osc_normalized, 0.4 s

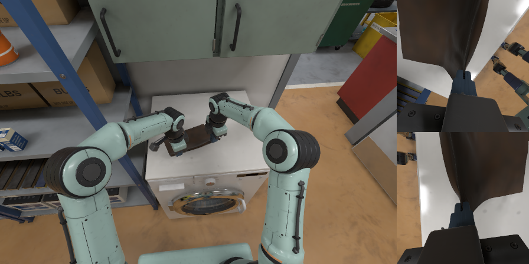R 487 -122 102, 3 2 -100, 94 33 4, 2. L 431 39 103, 4 -1 -100, -94 -33 -4, 2. Camera 29 -7 767, 60 -6 -80, -10 -100 0

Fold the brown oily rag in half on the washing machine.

[-0.360, 0.056, 0.412, 0.001, 0.004, -0.335, 0.95, -0.145, 0.088, 0.414, -0.005, -0.006, -0.333, 0.94]
